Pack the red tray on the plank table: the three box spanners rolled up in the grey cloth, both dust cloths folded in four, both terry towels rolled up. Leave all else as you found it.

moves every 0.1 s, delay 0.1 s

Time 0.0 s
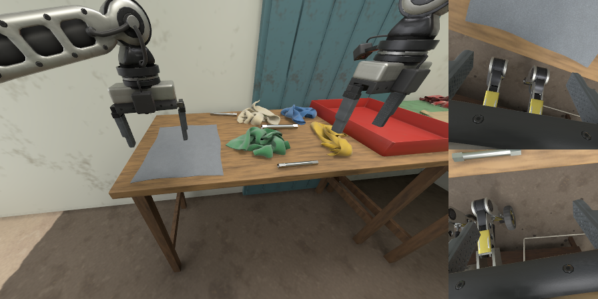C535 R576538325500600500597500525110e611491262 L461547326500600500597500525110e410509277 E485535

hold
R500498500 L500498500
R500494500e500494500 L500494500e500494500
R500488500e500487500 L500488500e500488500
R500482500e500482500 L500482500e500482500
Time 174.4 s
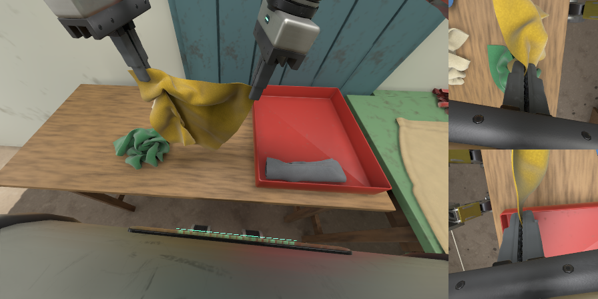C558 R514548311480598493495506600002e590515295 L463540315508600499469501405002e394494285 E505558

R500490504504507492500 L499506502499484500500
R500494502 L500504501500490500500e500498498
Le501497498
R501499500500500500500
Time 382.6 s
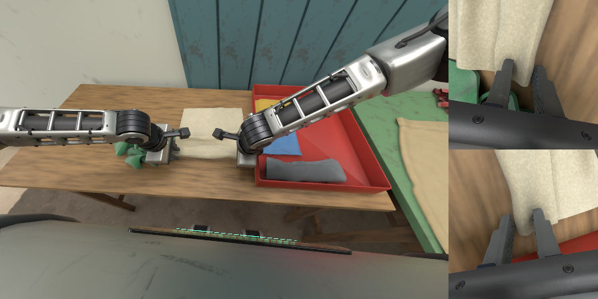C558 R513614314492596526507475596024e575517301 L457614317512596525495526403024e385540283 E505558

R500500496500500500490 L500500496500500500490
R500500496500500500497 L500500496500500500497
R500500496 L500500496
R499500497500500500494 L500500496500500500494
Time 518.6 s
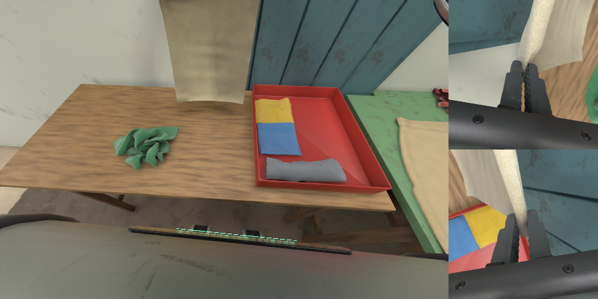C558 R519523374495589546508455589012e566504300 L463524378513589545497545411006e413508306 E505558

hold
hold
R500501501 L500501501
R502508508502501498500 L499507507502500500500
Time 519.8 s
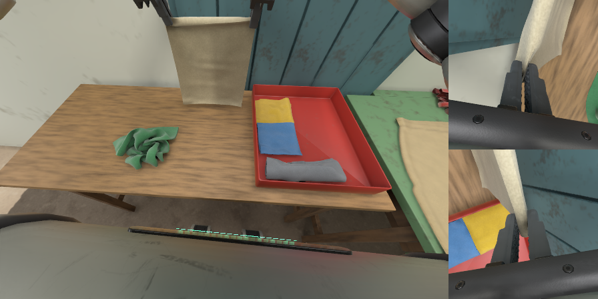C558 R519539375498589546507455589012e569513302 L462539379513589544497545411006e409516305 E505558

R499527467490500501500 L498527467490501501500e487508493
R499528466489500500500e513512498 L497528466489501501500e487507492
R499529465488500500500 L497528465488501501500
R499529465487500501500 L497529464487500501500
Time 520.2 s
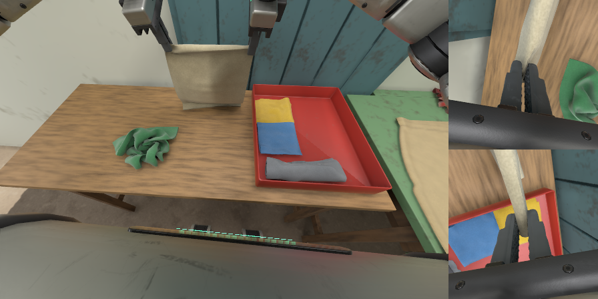C558 R518551360497595531507469595012e574519301 L461551364513594530496531405006e403520302 E505558

R499529465487500501500 L498530465487500501500
R499528466488500500500 L497529466487501501500
R498528466488500500500 L497528466487501501500
R498529466487500501500 L497528466487501501500
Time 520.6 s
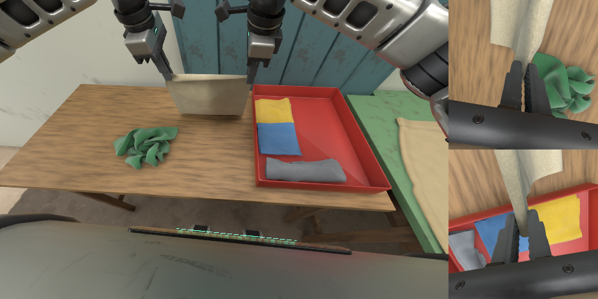C558 R517564346496599514507486599012e578526300 L460564349512598513494514401006e399525299 E505558

R499528467487500501500 L498528466487501501500
R499527467488499500500 L497528466488500502500
R498527466490499500500e508515495 L497528466489500502500
R499527466490500500500 L497527466490501501500e491508491
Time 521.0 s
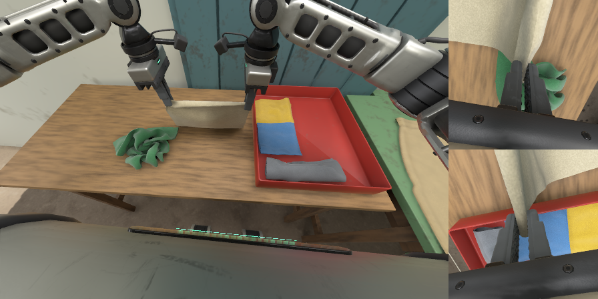C558 R516574333495600499507502600012e581534299 L459574337511599498494499400006e396531296 E505558

R499527466490500501500 L498527466490501501500
R498527467489500501500 L498527466489501501500
R499529467488500501500 L497529466487500501500
R499530469488499500500 L497530468487500501500
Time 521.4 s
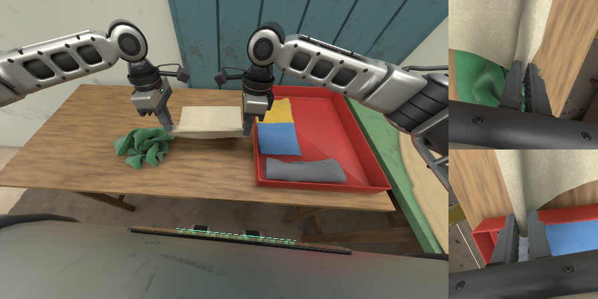C558 R515587318493598482507518598012e583541296 L458587321509598482493482402006e393535293 E505558

R499531472488499500500 L498532471487501501500
R498530477487500501500 L498531477487501501500
R499528482486500501500 L498528482486501501500
R500524488484499501500 L499523488484501501500
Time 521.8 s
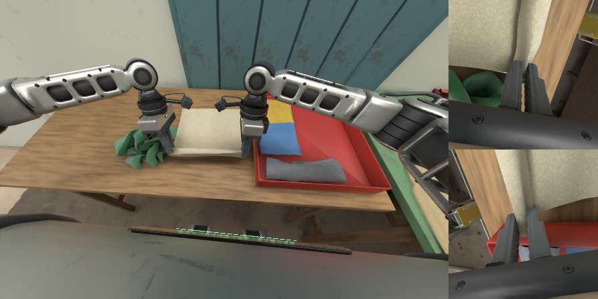C558 R515600307492593465506536593012e583550294 L458600311508593464493464407006e393541291 E505558

R500520494484499501500 L499520494483501501500
R500516501484500501500 L499516500483501501500
R501513506483499501500 L500513505484501501500
R501510510483499501500 L500510509484501501500
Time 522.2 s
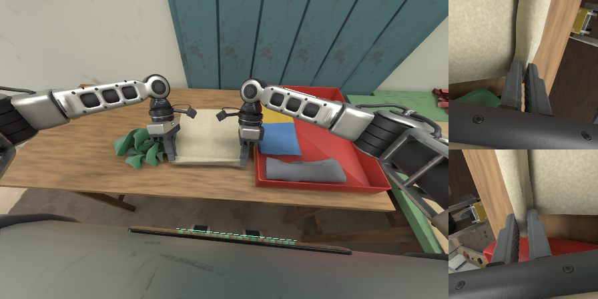C558 R515608305491584446505554584011e578556293 L457607309507583445492445417006e399547294 E505558

R501508510485499501500 L500508510484501501500e527507516
R501504506491500500500 L500504506490501501500
hold
hold
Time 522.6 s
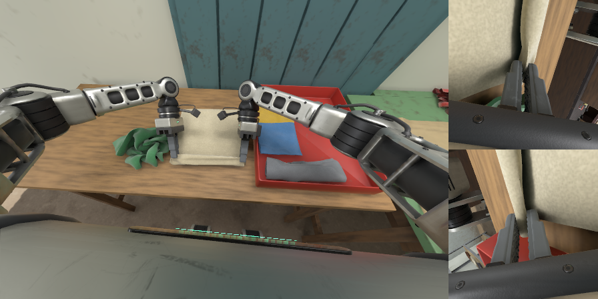C558 R515611308490570429503571570011e568558295 L458610312506570429492429430006e408550300 E505558

hold
R501500510 L500501506
R502500518500499500500 L501501510500501501500
R501500515 L500500509
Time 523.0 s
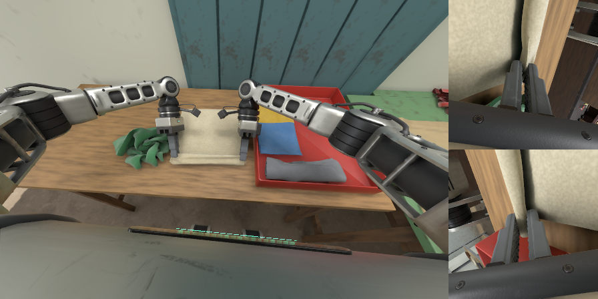C558 R515610311491571430503571571011e567557295 L458611313505570429492430429006e409550301 E505558

R500500506501500500515 L500499504500501501514
R500499501501500500511 L500499501500500500512
L500500500
hold
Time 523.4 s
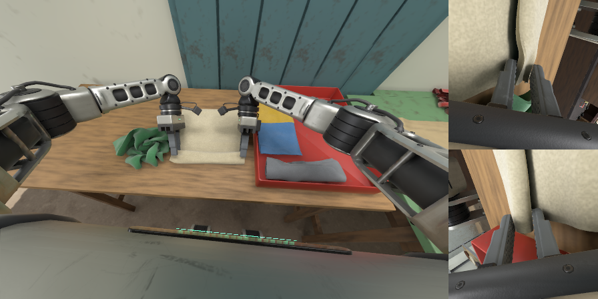C558 R515610313491571430503571571022e564556297 L458610315504570429492430430018e411550302 E505558

R500500500
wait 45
R500500501 L500500501
R500500505 L500499505
R501498510 L501498509
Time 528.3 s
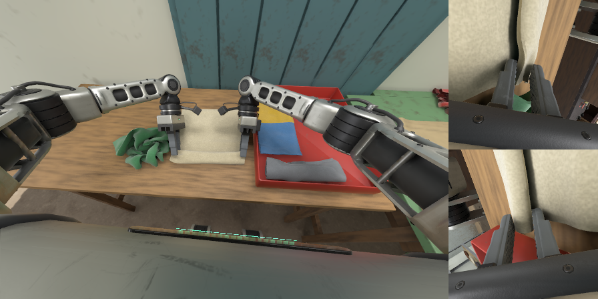C558 R515610314491571430503570571022e564556297 L458610315504570429492429430018e411550302 E505558

R501497512501500500500 L501497512501500500500
R501495513503500500500 L501496514502500500505
R500492513507500500500 L501492514507500500500
R500488513511500499500e514487502 L501488512512500500500
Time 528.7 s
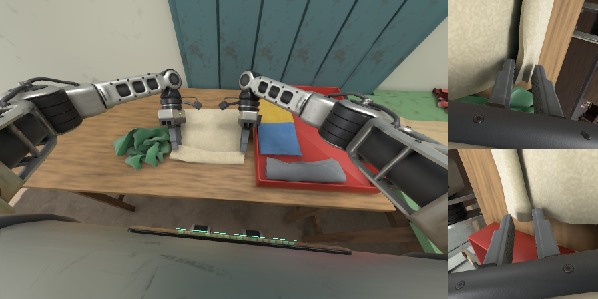C558 R516609319491573432503568573022e561554298 L458609321505572431492431428023e414549303 E505558

R501488507514500499500e523488501 L500487506514499499497
R500489501515500499505 L500490501514499499500
R500491498514501499500 L500491498514499499504
R500491497514501499500 L500491497514499499506
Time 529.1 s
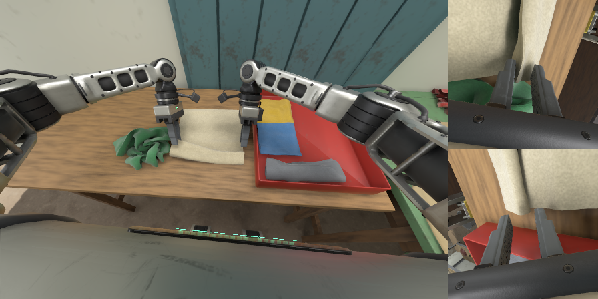C558 R516604321492585448504552585027e569550298 L459604323506584447492447415020e407545301 E505558

R500493495515501499500 L499493495515499499500
R499496493516500499500 L499496493516499499500
R500497491516500499500 L499497492516499499500
R500497491516500499505 L499498491516499499503
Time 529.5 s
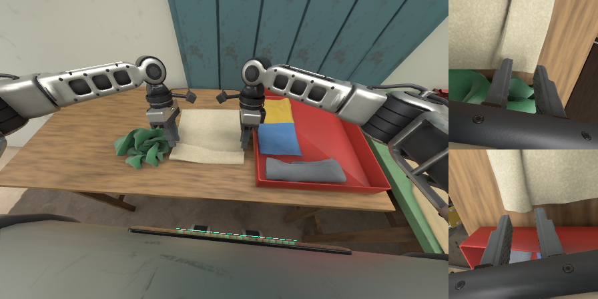C558 R515602319493595469505531595027e578548296 L458602320508594468492468406026e398542296 E505558

R499499492516500499500 L500500491516499499500
R499502492516500499500 L500502492516499499500
R499504492515501500500 L499503492516499499500
R500504492515501500500e510498496 L499503493516499499500
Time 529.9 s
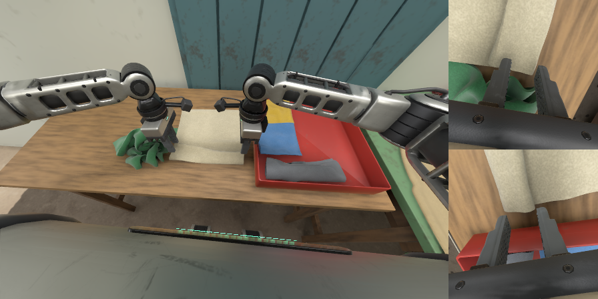C558 R515602315495600493506507600032e585548294 L458602317509599491493492401029e390540289 E505558

R500504493515500499500 L500504493515500499500
R500505495515500499500 L500506494514500499503
R499506495514500499500 L500507495514499499500e492499489
R499506495513500499500 L499506495513499499500
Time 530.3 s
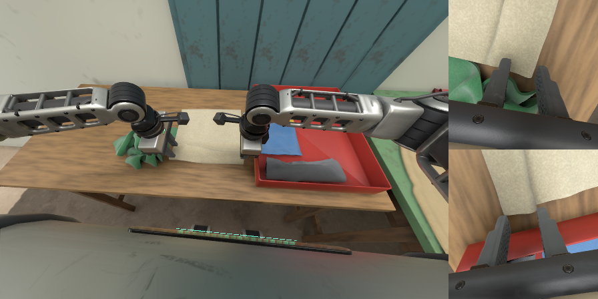C558 R515604313496599515506485599032e589547292 L458604314511598514494514401032e385540283 E505558

R500504497508500500500 L500503497508500500500
R500501499 L500501499503500500500
R500500500
hold
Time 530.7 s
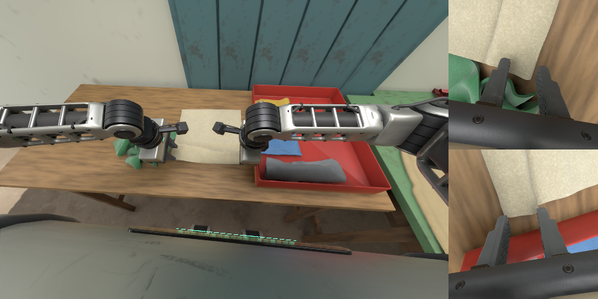C558 R515605311496597525507476597032e589549291 L458605313511596524495524403032e383540280 E505558

hold
hold
R495506497502501499505 L501505503497500502514
R490512494504501499500 L502511507494500504526
R492515495503500500497 L502515508493500503500
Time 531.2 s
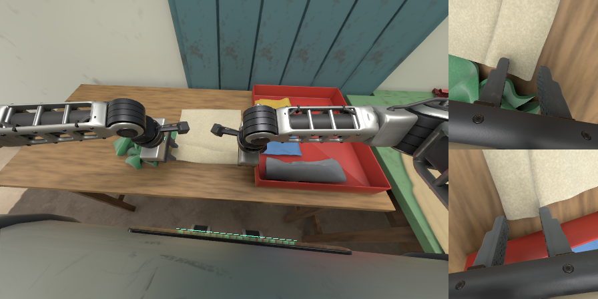C558 R514607311497596526507474596037e588550292 L458606314510597521495521402050e384541281 E505558

R497515498502500500500 L501515507494500501500
R500513500 L500515504
R500512500501500500495 L500513502499500500495
R500508500 L500508498
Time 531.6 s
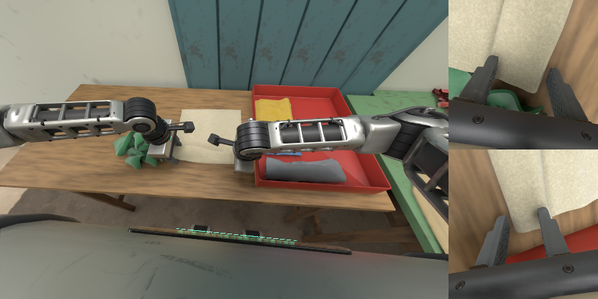C558 R512612310497596529507471596034e586553291 L458612316508599514494515401058e388543285 E505558

R500503499500500500495 L500504496501500500495
R500501497 L499502494502500500500
R500501496500500500495 L499501493502500500495
R500501497 L499501493503500500500
